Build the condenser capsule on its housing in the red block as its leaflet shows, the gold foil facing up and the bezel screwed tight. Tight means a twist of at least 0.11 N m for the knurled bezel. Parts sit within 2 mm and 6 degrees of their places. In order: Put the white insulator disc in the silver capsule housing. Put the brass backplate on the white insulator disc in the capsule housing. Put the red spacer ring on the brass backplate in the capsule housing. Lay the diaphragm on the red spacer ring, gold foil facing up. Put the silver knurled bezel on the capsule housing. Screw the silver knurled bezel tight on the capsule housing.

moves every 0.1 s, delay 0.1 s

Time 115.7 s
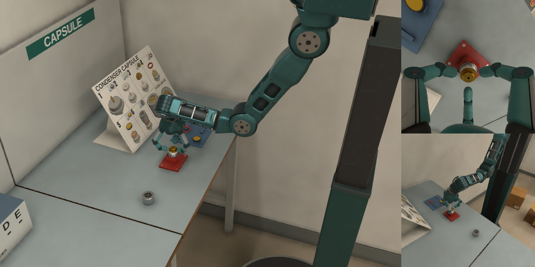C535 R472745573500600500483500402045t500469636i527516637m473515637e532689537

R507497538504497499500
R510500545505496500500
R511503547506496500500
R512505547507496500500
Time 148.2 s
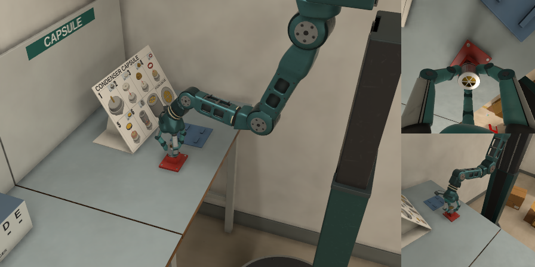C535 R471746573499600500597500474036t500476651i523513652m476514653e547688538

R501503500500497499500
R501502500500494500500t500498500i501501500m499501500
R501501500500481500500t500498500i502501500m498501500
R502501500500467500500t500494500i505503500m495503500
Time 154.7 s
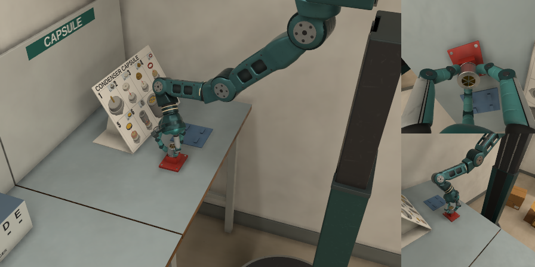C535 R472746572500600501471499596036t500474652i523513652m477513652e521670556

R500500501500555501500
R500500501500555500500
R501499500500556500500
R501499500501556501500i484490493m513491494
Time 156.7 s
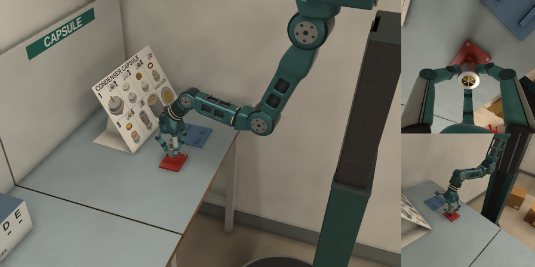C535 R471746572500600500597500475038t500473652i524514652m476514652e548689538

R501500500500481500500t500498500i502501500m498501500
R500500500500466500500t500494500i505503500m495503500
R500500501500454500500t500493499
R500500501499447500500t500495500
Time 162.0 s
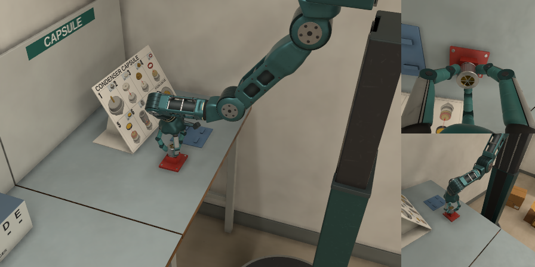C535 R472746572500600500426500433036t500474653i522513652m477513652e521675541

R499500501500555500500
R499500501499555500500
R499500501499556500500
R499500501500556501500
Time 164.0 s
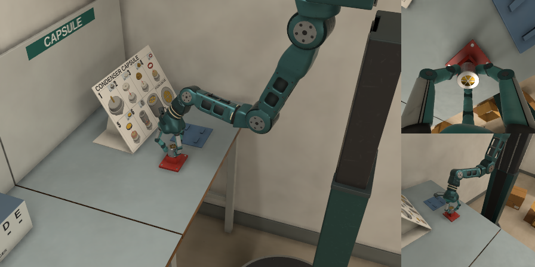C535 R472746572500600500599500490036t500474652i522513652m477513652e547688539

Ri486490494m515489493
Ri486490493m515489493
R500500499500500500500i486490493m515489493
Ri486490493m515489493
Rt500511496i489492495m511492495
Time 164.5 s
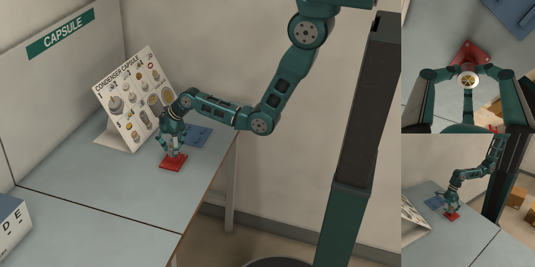C535 R471746572500600500597500474036t500474652i522513652m477513652e548689538

Rt500504499i496497499m504497499
R500500500500499499500t500499500i501500500m499500500
R500500500500497499500t500499500i501501500m499501500
R500500499500493500500t500498500i501501500m498501500
R500501499500481500500t500498500i502501500m498501500
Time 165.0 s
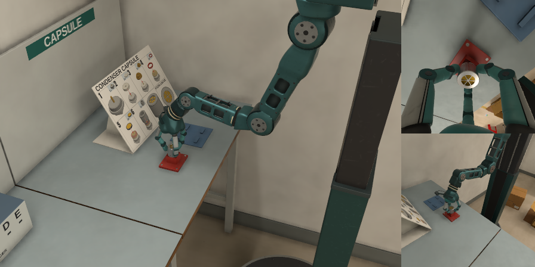C535 R472746572500600500597500476039t500472653i524514653m475514652e547689538

R500501500500467500500t500494500i505503500m495503500
R500500501499454500500t500494499i506503499m496502500
R500500501499447500500
R499500502500444500500t500499500i502501500
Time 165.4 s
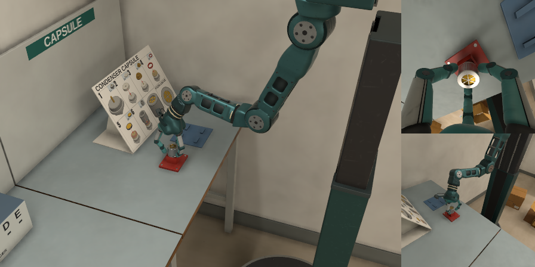C535 R472746572501600500598499519049t500467653i528516652m472516652e545687541

R499499501500443500500
R499499500499443500500
R500500501499444500500
R500500501500443499500
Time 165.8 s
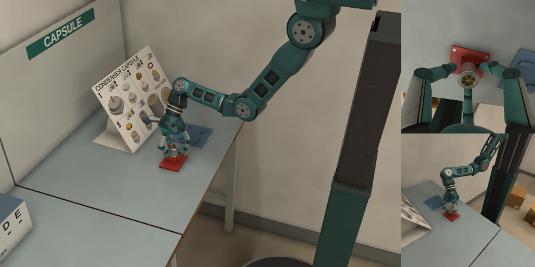C535 R471746572500600501553499585052t500466653i530517652m471517652e535681550

R500499500500443499500
R499499500500444499500
R499499499500444499500
R500500499500443500500
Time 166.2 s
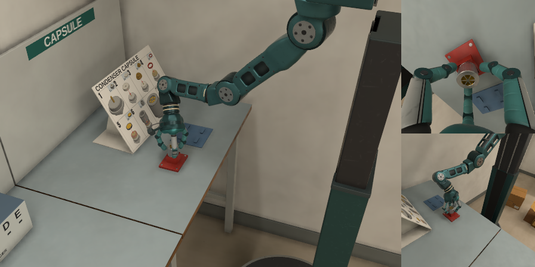C535 R471746572500600500473499596052t500466653i530517652m471517652e521670556

R500500499500443500500
R500499499500443499500
R500499500500444499500
R500500500501443500500
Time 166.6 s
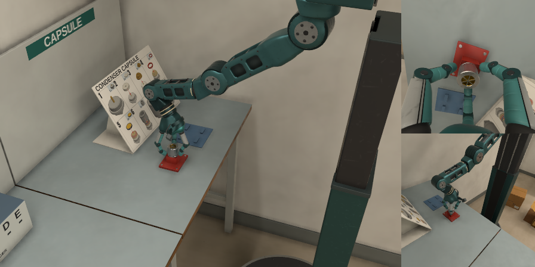C535 R471746572500600500411500545052t500466653i530517652m471517652e510661555

R500500500501443500500
R500500499501444500500
R500500499501444500500
R500500499500443500500
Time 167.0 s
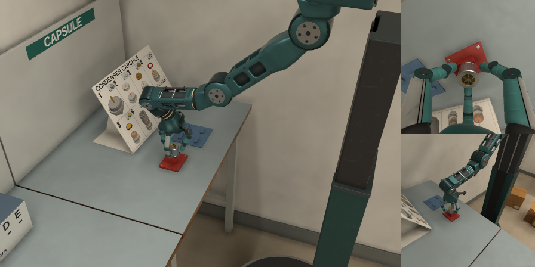C535 R471746572500600500406500465052t500466653i530517652m471517652e514669546

R500500499500443500500
R501500500500443501500
R501501500500443501500
R501500500501444501500
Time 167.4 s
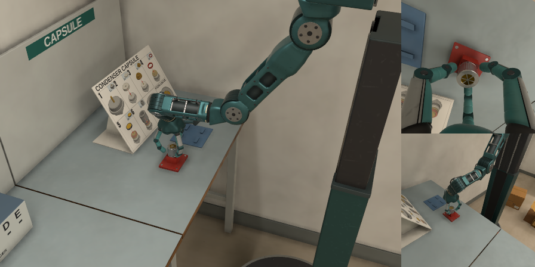C535 R471746572500600499462499407052t500466653i530517652m471517652e528680538

R501500500501444501500
R501500500500443500500
R500500500500445500500
R499500500500454501500
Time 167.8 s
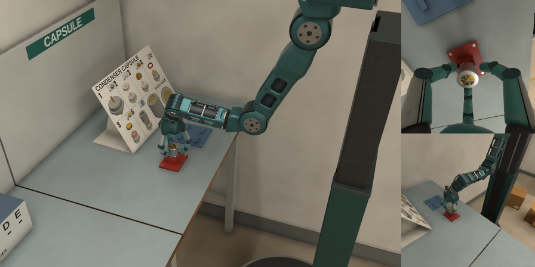C535 R472746572501600500543500409052t500466653i530517652m471517652e541687536

R500500500500466501500
R500500500500481501500
hold
hold
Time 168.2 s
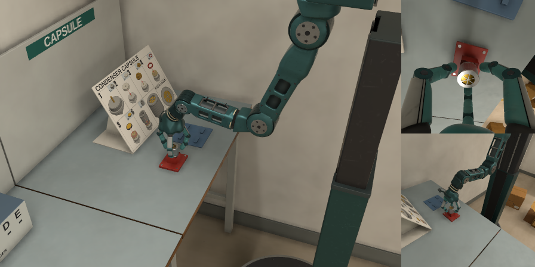C535 R472745572500600501582500442052t500466653i530517652m471517652e547689536

hold
R500500500499501500500t500505500i496498500m504498500
hold
R500500500500502500500t500506500i496498500
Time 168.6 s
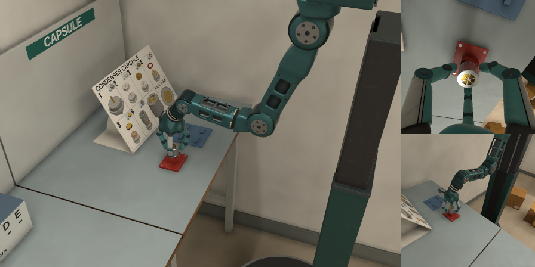C535 R471745572500600500582500442048t500468653i528516652m472516652e547689536

R500500500500502500500t500506500i496498500m504498500
R500500500500503500500t500505500i496498500m504498500
R500501501500505500500t500500499i496498500m504498500
R500501500500509500500t500502499i499499500m501500500
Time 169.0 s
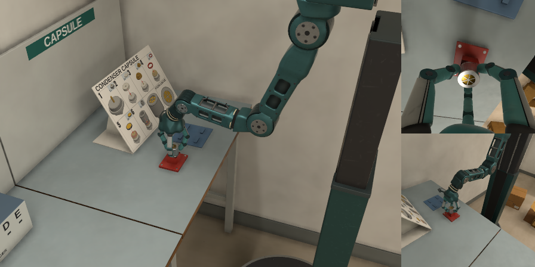C535 R471745572500600500579500439039t500473653i525514653m476514652e547689536

R500500500500515500500t500507497i493496497m507496497
R500500500500525500500t500513496i488493494m513493494
R500500500500535499500t500515494i483490492m517490492
R500500500500545499500i484491493
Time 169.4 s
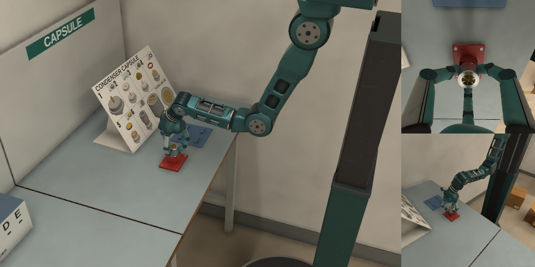C535 R471746572500600500559500419036t500474652i523513652m477513652e545688536

R500500500500552500500t500514495
R500500499500555500500
R500500500500556500500
R499500500500556499500
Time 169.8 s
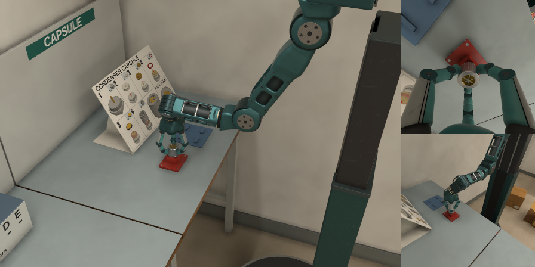C535 R472746572499600500488500401036t500475652i523513652m477513652e535684537

R499500499500556499500
R499500499500556500500
R499500500499555500500
R498500500499555500500
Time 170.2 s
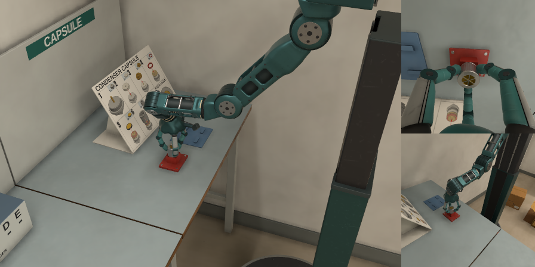C535 R472746572500600501420500440036t500475652i523513652m477513652e521675541

R498500500499555500500
R498500500499556501500
R498500501499556501500
R498500501499556501500
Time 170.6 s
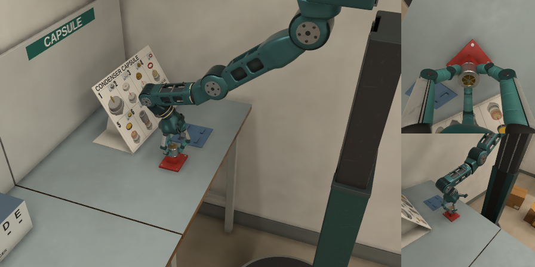C535 R472746572501600501401500517036t500475652i523513652m477513652e510663550

R499500501500556501500
R499500501500556501500
R499500501500556502500
R499500502500556502500
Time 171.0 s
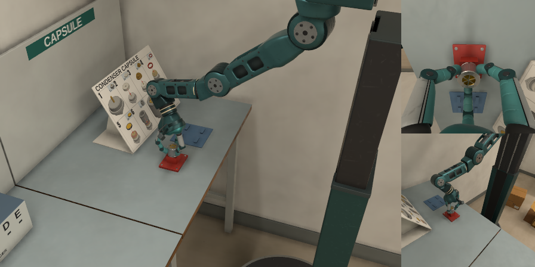C535 R472746572502600501444500583036t500475652i523513652m477513652e514664556

R499500502500556502500
R499501502500557502500
R499500502500556502500
R500500502500557502500
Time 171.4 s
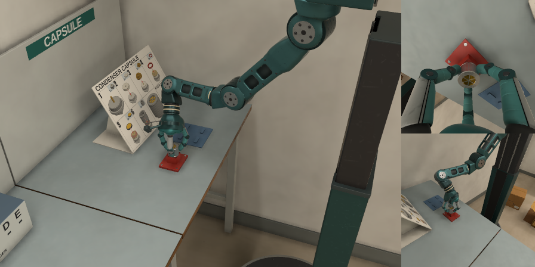C535 R472746572502600500521499598036t500475652i523513652m477513652e527675554

R500500502501556502500
R500500502501557502500
R501500501501556501500
R501500501501556501500
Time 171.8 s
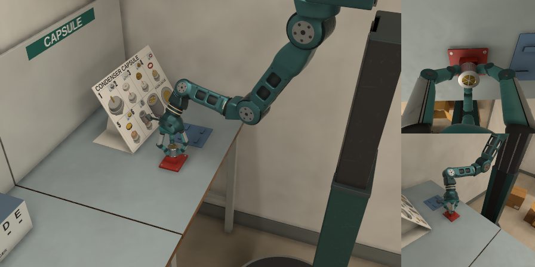C535 R471746572501600500585499552036t500475652i523513652m477513652e540684547

R501501501501554501500
R501501501501546502500
R501500500501534502500
R501500500501519501500
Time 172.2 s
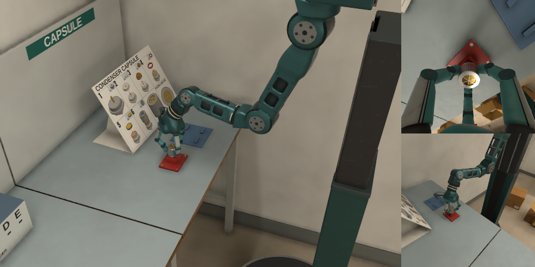C535 R471746572500600499599499485036t500475652i523513652m477513652e546688540

hold
Rt500512495i483492492
Ri483492492
Rt500509497i487494495m513493495
Rt500503499i496498499m504498499
R501500500501499500500t500499500i501500500m499500500
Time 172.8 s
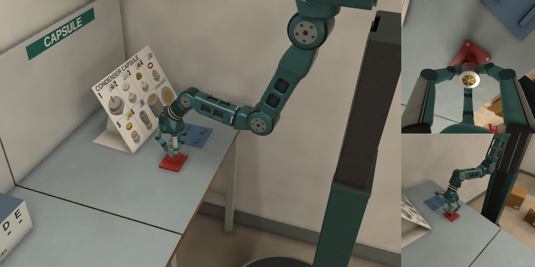C535 R471746572500600500597500474036t500475652i523514652m477513652e547689538

R501500500501497500500t500499500i501501500m499501500
R501500500500494500500t500498500i501501500m499501500
R501501500500482500500t500498500i502501500m498501500
R500501500500468500500t500494500i505503500m495503500
